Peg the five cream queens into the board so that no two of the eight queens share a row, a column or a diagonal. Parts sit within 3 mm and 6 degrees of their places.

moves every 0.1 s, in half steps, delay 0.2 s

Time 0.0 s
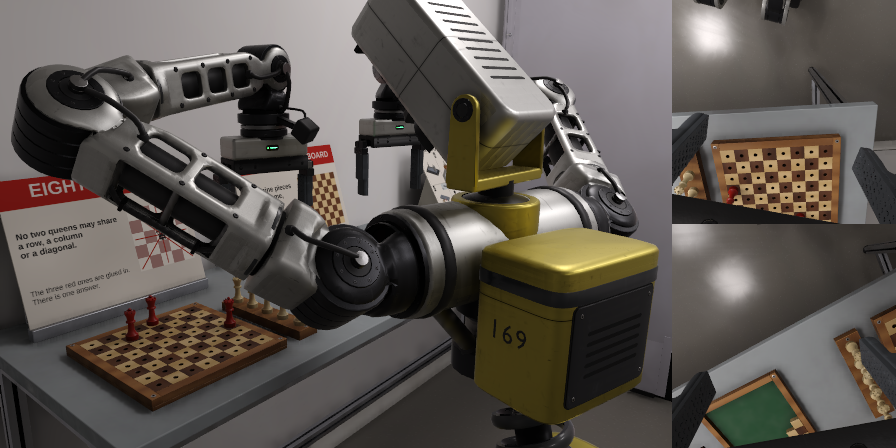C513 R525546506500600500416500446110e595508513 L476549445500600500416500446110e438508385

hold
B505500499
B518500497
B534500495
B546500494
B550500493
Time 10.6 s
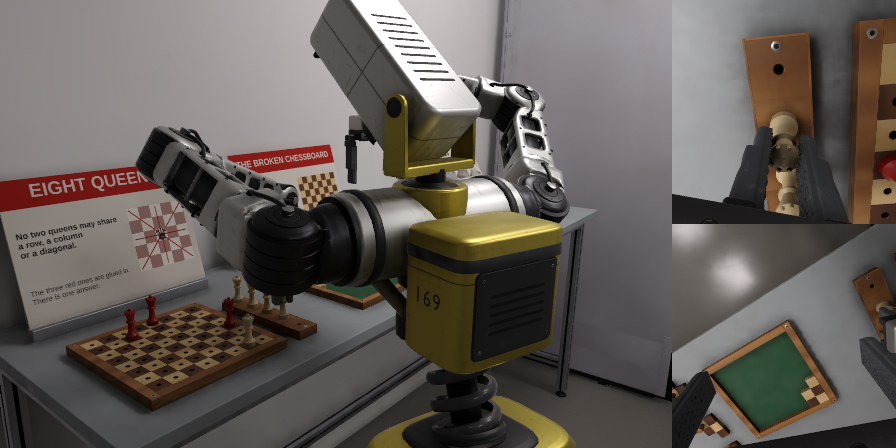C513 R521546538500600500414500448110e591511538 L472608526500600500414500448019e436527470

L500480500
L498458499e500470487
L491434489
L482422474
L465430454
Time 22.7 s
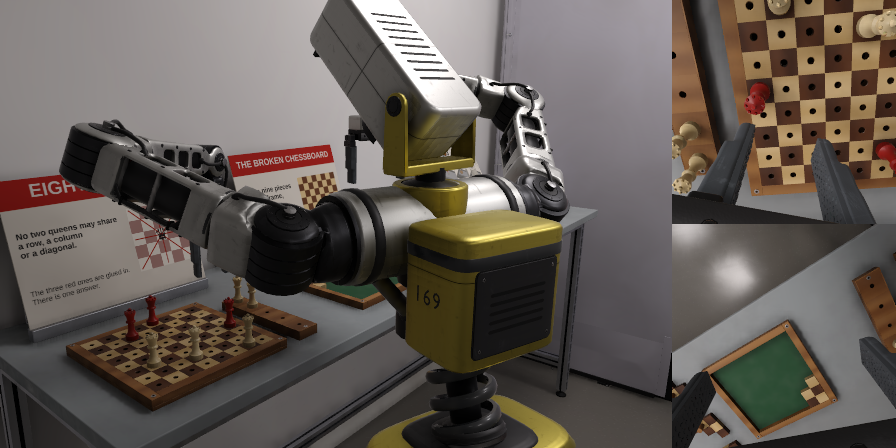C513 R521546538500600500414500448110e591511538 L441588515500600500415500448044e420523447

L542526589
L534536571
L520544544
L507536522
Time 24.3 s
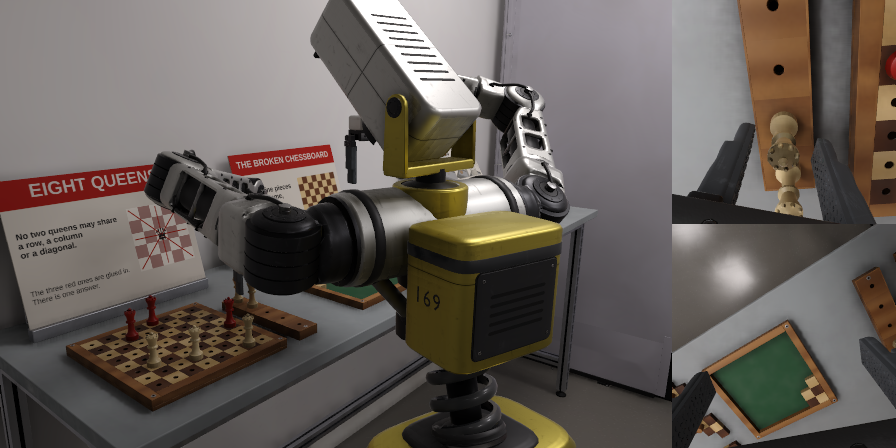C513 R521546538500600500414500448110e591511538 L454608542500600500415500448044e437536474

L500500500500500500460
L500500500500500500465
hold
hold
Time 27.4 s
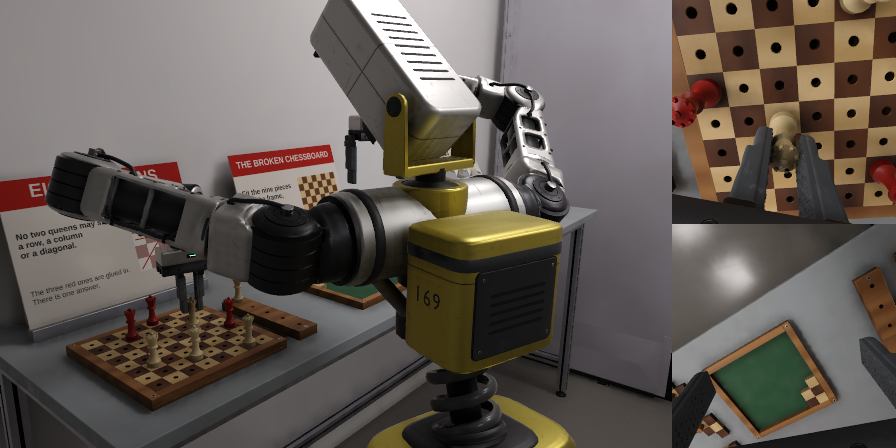C513 R521546538500600500414500448110e591511538 L430606509500600500415500448019e415532441

hold
hold
L500502500500500500525
hold
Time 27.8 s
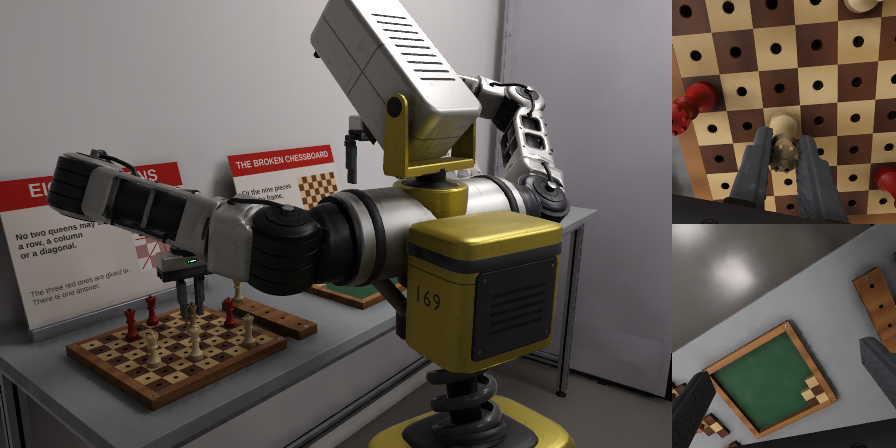C513 R521546538500600500414500448110e591511538 L430608509500600500415500448019e415533441

hold
hold
L500486500
L500462500
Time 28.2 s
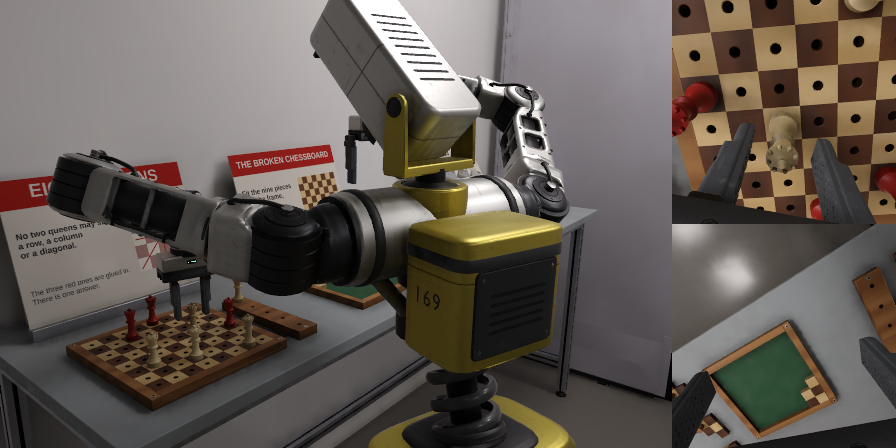C513 R521546538500600500414500448110e591511538 L430609509500600500415500448044e415533441

L505438512
L514426533
L523438559
L530466581
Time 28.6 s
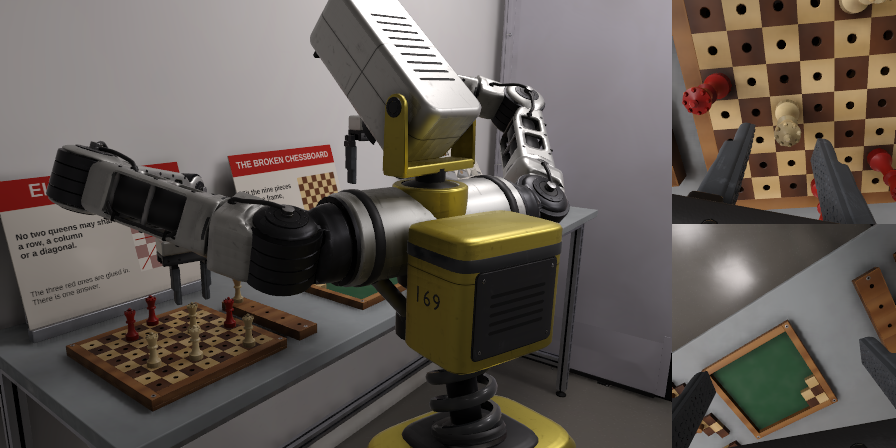C513 R521546538500600500414500448110e591511538 L430599511500600500415500448044e416530441

L535488591
L537498595e559506591
L537504595
L535512594502502501500
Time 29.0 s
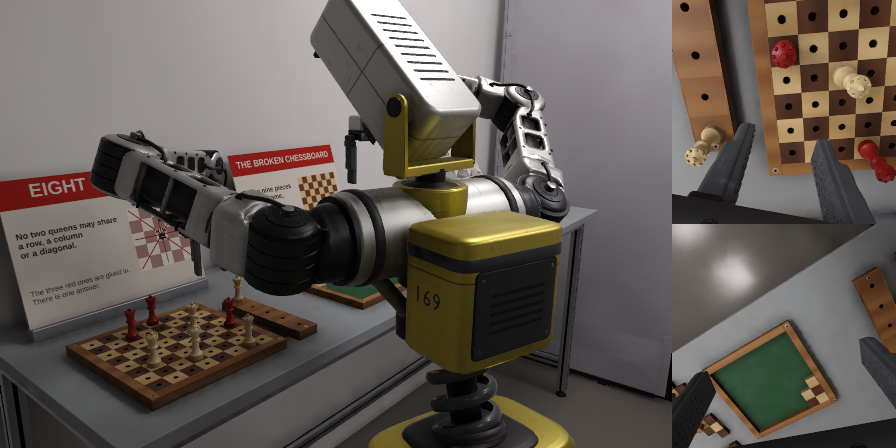C513 R521546538500600500414500448110e591511538 L437592529500600500415500448044e424528456

L530522579
L519534551
L509532526
L501516511
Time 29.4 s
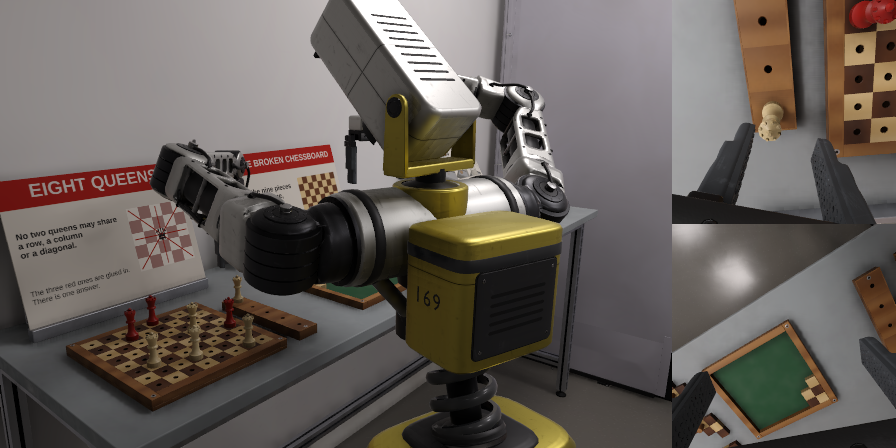C513 R521546538500600500414500448110e591511538 L444595547500600500414500449044e439533474

L500504503
hold
hold
L497524500
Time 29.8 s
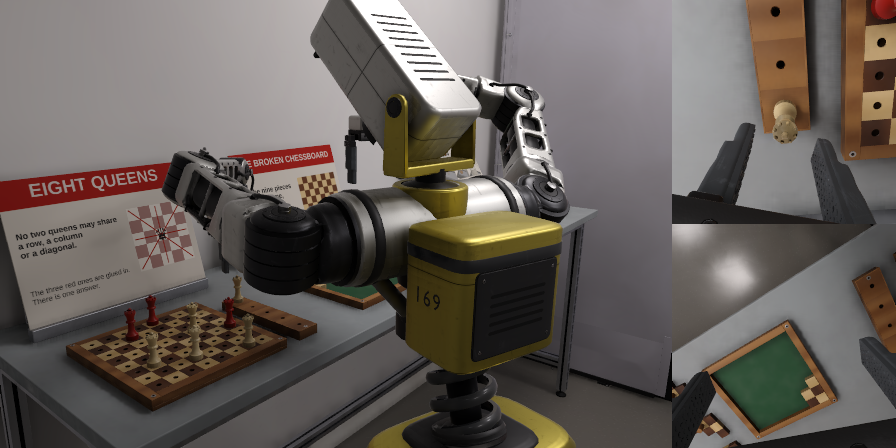C513 R521546538500600500414500448110e591511538 L445598550500600500414500449044e443537478

L499546502
L500548500
L500534500
L500520500
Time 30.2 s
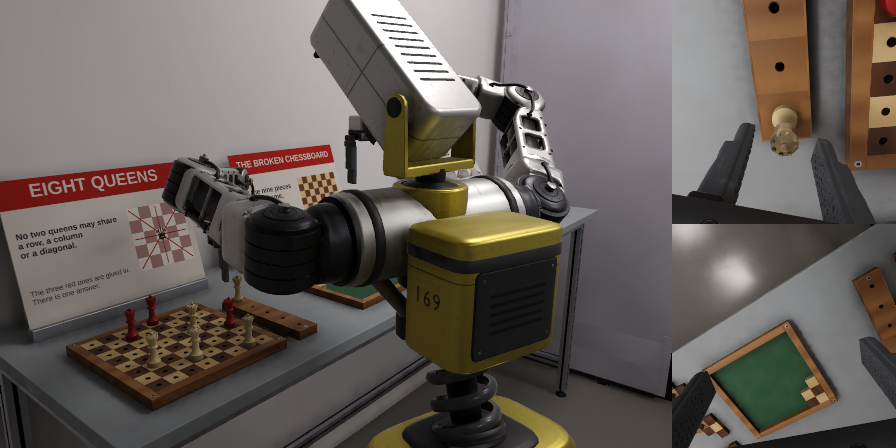C513 R521546538500600500414500448110e591511538 L445605550500600500414500449044e443539478

L500506500
hold
L498498499500500500460
L500500500500500500460
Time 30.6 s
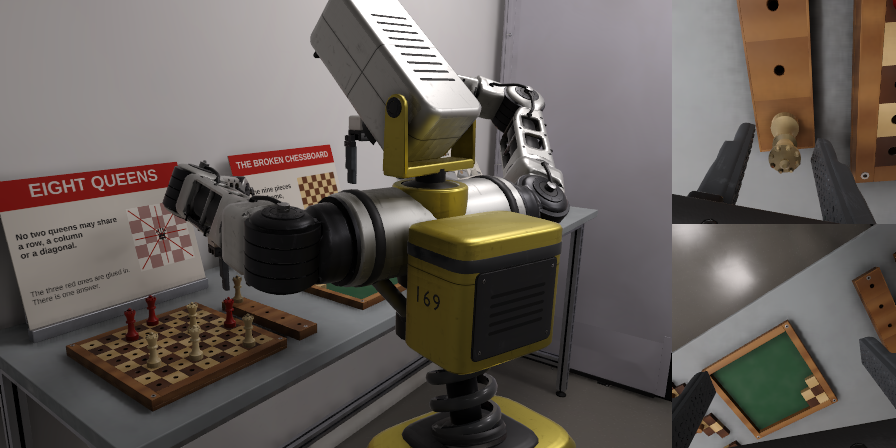C513 R521546538500600500414500448110e591511538 L445608550500600500414500449044e443542478

L500500500500500500471
hold
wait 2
L500478500
L500452500
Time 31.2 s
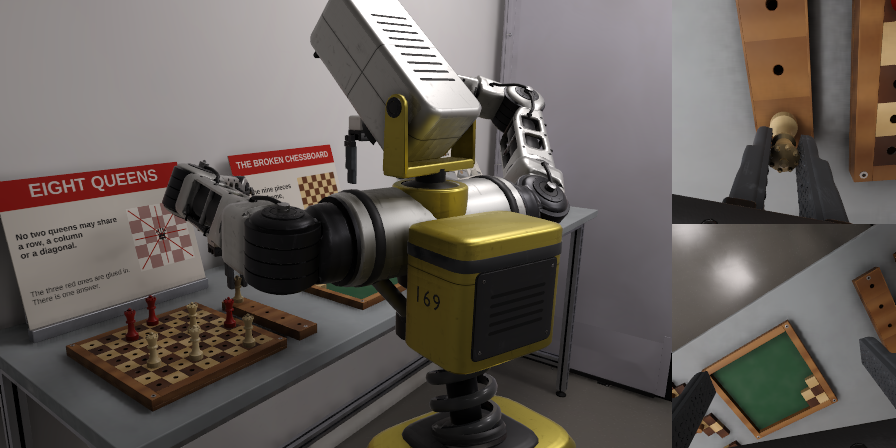C513 R521546538500600500414500448110e591511538 L445608550500600500414500449019e442542478

L494424492
L487412478
L470418458e463446457
L454438437e447450439
